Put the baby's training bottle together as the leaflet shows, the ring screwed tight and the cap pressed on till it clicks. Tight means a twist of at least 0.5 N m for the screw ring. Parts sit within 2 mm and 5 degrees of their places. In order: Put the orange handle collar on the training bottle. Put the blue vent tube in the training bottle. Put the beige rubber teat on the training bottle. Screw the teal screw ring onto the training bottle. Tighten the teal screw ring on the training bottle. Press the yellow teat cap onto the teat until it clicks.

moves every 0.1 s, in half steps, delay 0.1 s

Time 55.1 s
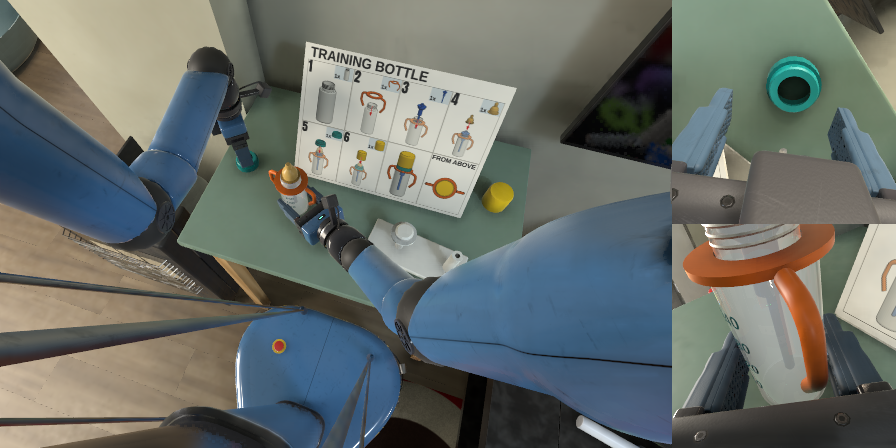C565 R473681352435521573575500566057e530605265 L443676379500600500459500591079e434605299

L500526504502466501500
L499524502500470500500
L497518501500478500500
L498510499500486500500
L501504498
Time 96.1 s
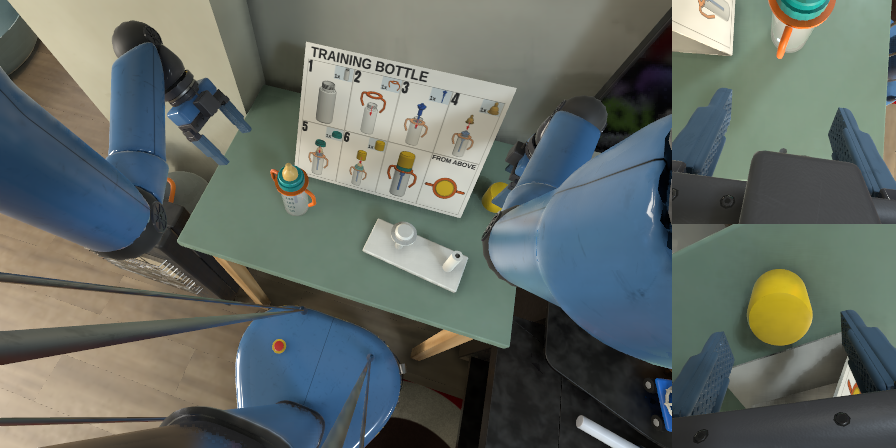C565 R594674352491599505452500412085e556598284 L447652363549584478459500409079e432605296

R501502498502500501505
hold
hold
R501508498
R501514498500500500496
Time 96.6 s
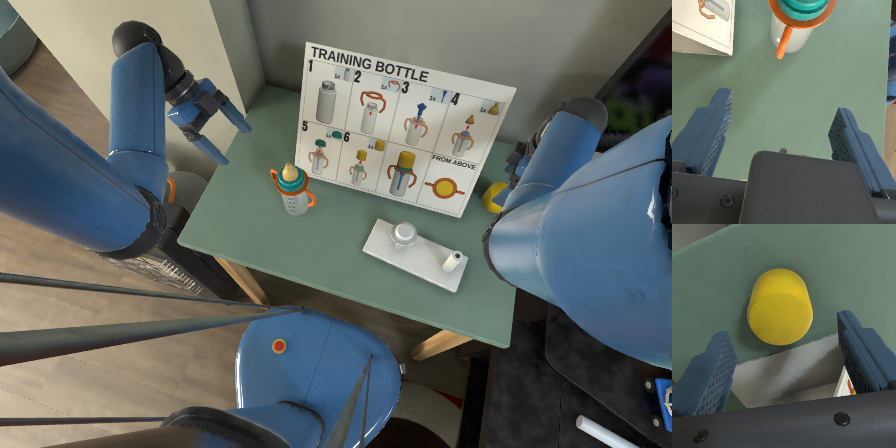C565 R594674352491599506452501412080e556598284 L447652363549584478459500409079e432605296

R503522499
R504528500500500500497
R504532500
R503534499500500500496
R504534498
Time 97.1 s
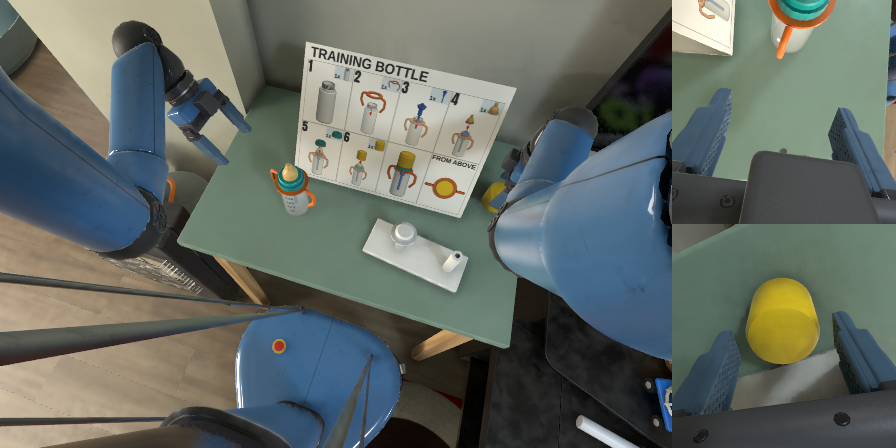C565 R594681353491599505452500412069e558596286 L447652363549584478459500409079e432605296

R503532499
R501524498
R501516498
hold
R502504497500500500503
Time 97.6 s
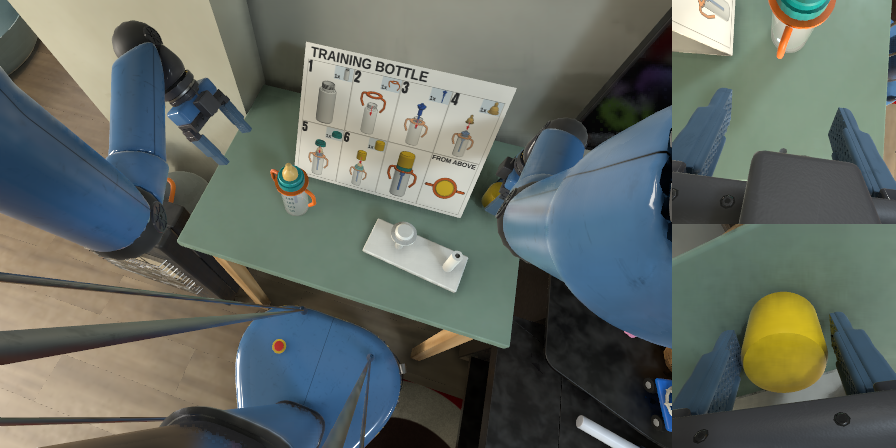C565 R594688353491599505452500412069e560594290 L447652363549584478459500409079e432605296

R502502497500500500490
hold
hold
hold
hold
hold
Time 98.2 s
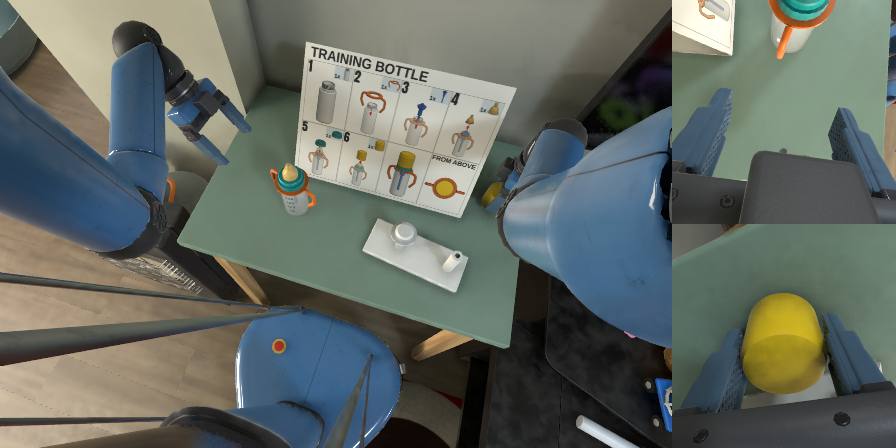C565 R594688352491599505452500412059e560594290 L447652363549584478459500409079e432605296

R501502498500500500484
hold
hold
hold
R503492499
R504480498
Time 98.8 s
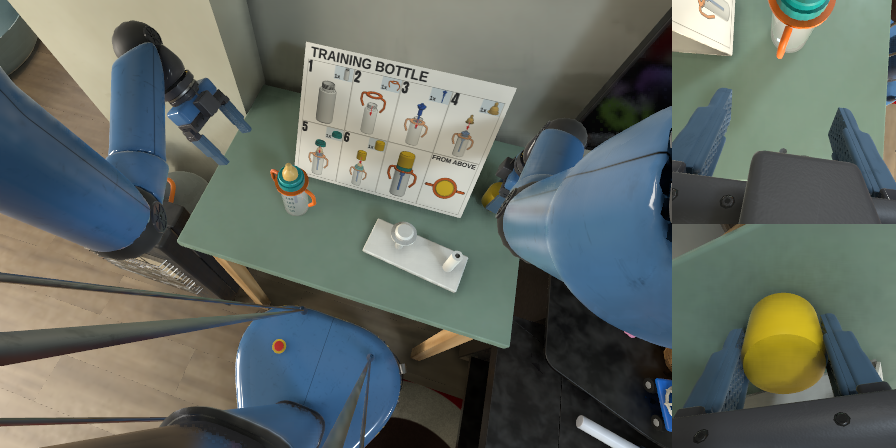C565 R594687353491599505452500412056e560594290 L447652363549584478459500409079e432605296

R503460495
R502444492
R494440483500502500500
R486442471500504500500
R476448461502506501500
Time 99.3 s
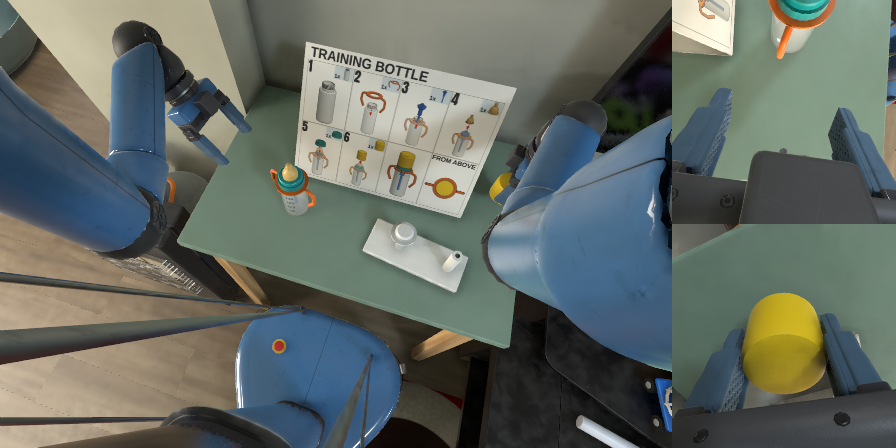C565 R593674350492599506451501413056e556598283 L447652363549584478459500409079e432605296

R468452454499508502500
R467452449499506502500
R469452450499506502500
R468454452499508502500
R462458453499508502500
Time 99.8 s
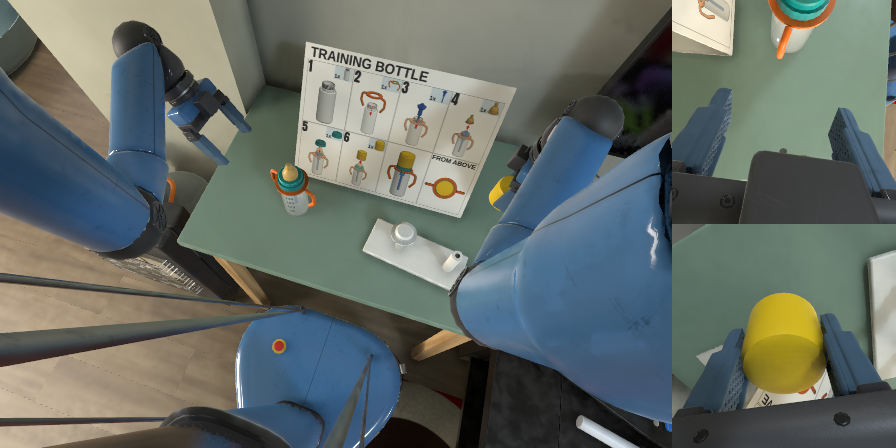C565 R585659338492599507445501417056e546604269 L447652363550584478459500409079e432605296

R453468466500506500500
R444476484500508500500
R439486498499508502500
R437494505499508502500
R432492510499508502500
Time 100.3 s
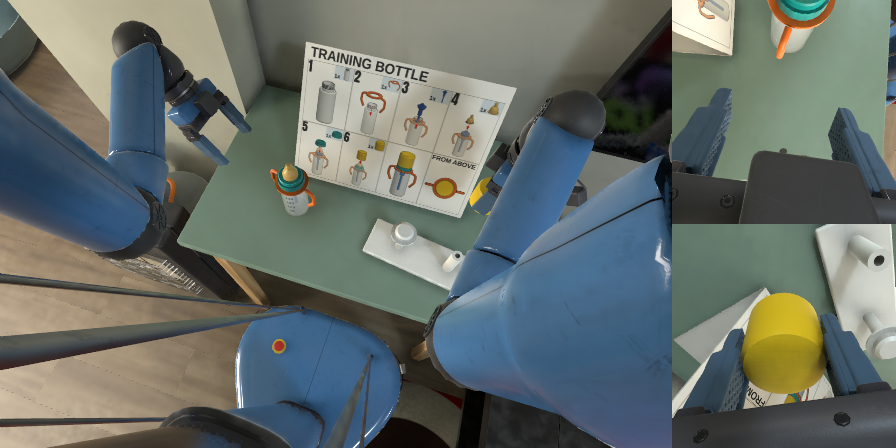C565 R570651333492599507439501421056e538605259 L447652363549584478459500409079e432605296

R430488510502508501500
R430490510502510501500
R428494509501510503500
R428492509501508503500
R427490511502508501500
